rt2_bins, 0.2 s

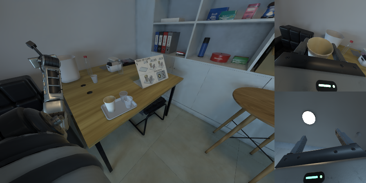R 83 -425 901, 23 -2 97, -50 -86 10, 97. L 196 863 377, -2 100 -9, 100 2 0, 74. Base. Head 38 35. Camera 109 54 536, 65 50 -57, 62 -79 0

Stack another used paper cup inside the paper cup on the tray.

0 128 128 128 128 128 128 30 148 110 120 128 128 119 85 128 128 128 128 128
